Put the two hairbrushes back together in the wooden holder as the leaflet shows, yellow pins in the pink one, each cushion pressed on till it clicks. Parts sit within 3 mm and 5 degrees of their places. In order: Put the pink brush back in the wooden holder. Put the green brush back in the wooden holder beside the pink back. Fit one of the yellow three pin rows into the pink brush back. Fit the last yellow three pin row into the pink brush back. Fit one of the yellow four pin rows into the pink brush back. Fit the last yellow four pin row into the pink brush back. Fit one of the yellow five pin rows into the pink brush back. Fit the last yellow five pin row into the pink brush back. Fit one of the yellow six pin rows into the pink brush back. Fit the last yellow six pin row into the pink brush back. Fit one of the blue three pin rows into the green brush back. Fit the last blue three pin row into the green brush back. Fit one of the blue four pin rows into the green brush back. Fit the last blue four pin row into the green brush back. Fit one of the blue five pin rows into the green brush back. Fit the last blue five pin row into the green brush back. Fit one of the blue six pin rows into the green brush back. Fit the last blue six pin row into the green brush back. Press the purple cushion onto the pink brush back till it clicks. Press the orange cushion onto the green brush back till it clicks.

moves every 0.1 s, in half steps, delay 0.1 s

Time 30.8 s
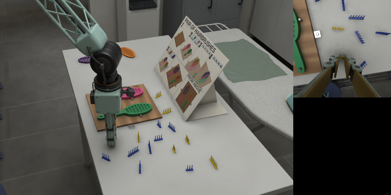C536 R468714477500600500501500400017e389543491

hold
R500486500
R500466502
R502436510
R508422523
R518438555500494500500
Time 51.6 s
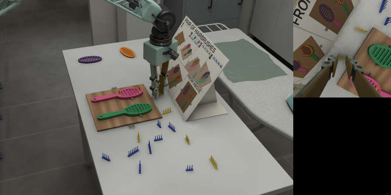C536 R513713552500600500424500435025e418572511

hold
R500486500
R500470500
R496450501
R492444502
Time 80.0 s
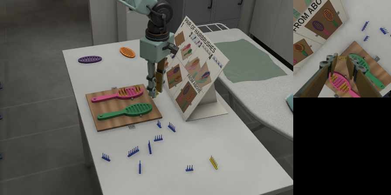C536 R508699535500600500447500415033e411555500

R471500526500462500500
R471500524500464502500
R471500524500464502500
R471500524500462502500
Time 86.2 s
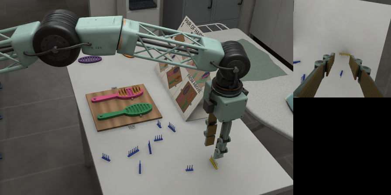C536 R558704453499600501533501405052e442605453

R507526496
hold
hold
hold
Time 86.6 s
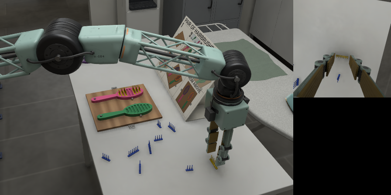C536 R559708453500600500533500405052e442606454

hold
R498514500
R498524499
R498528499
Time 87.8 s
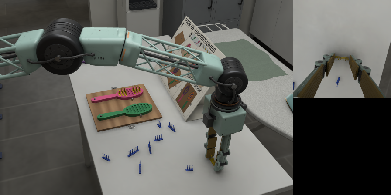C536 R559714453500600500533500405052e443607454

R500500500500500500460
R500500500500500500460
R500500500500500500490
R500500500500500500490
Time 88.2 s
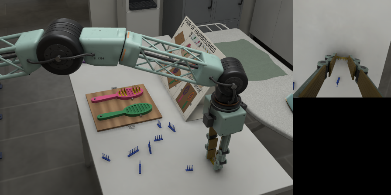C536 R559714453500600500533500405041e443607454

R500500500500500500490
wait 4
R500486500
R499468502
R494440510
R485428520
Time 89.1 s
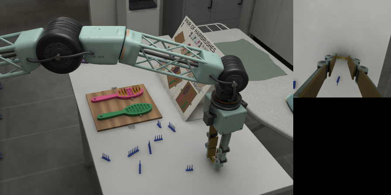C536 R558709453500600500533500405041e441602454

R464440546
R446466572
R435490587
R433496587
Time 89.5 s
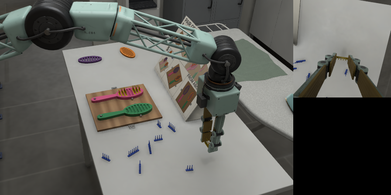C536 R550700464501600500532500405041e434582462

R433496587501500504500
R435498587
R435498587
R435500587
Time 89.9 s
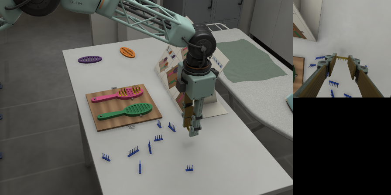C536 R536699483501600500532499405041e426568472

R435498587
R435498587
R434498589
R436500589
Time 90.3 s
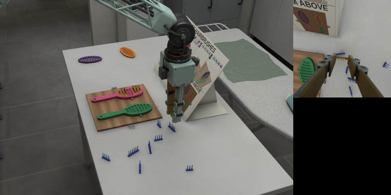C536 R522699501501600499532499405041e418558483

R435500587
R435498587
R433498587
R435500587
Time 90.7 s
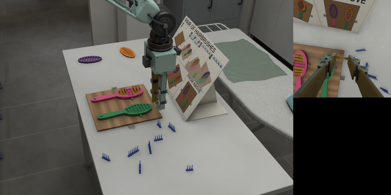C536 R508699520501600499532499405041e410551493

R435500587
R435500587
R437500584
R440502581
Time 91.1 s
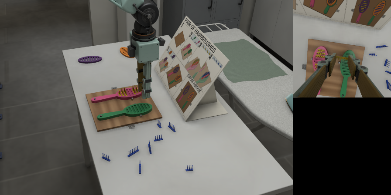C536 R494699538501600499532499405041e403546504

R449510569
R461518551
R478522528
R489520513
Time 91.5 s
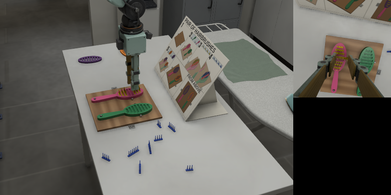C536 R484702551500600499532499405041e399546511

R497512503
hold
hold
hold
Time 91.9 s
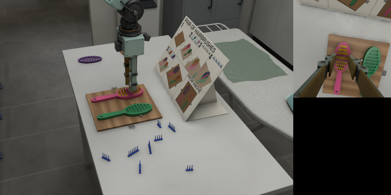C536 R483704552500600500533500405041e400546511

hold
R500508500
R500516500
R500520500
R500514500
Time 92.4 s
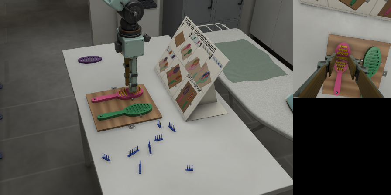C536 R483706552499600500532500405041e401548511

R500510500
R500510500
R500510500
R500508500
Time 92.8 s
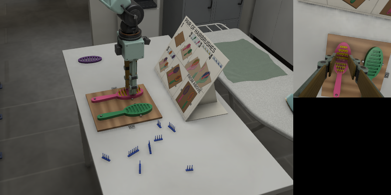C536 R483708552500600500532500405041e402549512

R500506500
hold
hold
R500502500500500500516
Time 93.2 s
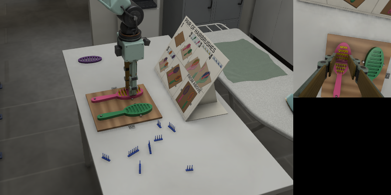C536 R483709552500600500532500405041e402549512

hold
hold
hold
hold
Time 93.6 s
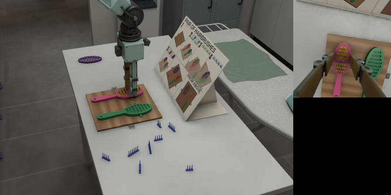C536 R483709552500600500532500405057e402549512

hold
R500486500
R502468500
R502448491
R503440479500502500500
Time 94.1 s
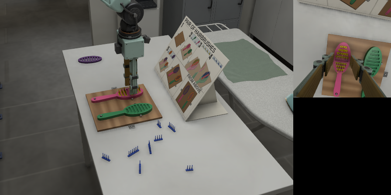C536 R483703551500600500532500405057e400546511

R505454447500510500500
R512476417500518502500
R515494397500522502500
R514500391500524502500
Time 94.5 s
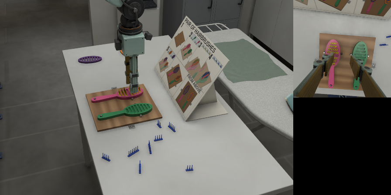C536 R486697536500600501522501402057e399540500

R512500392498524500500
R513502389498524500500
R514502391498524500500
R514502391498524500500
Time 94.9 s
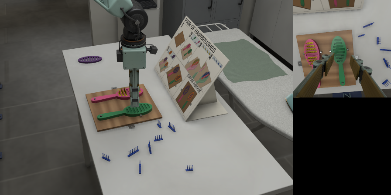C536 R488697513500600501504501400057e401537487

R514502391496524501500
R514502391496524501497
R514502391498524500500
R514502391498524500500
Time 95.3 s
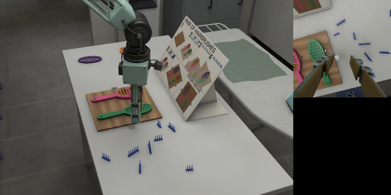C536 R491698490500600501486501401054e403537474

R513502389498524499500
R514502391496524499500
R514502391496524499500
R516502391498524500500
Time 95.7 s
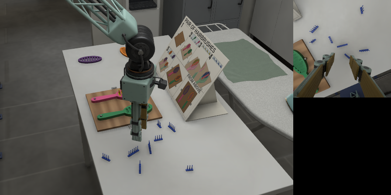C536 R494698466500600501468501405054e405537461

R514504391498524500500
R514502391498524500500
R514502391496524499500
R516502391496524499500
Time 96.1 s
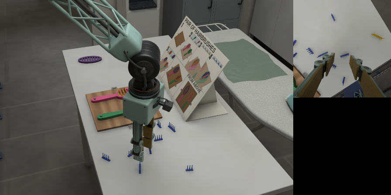C536 R498698443499600501452501412054e407539447

R514504391498524499500
R516504391498524499500
R512506394498524499500
R512514402498522499500
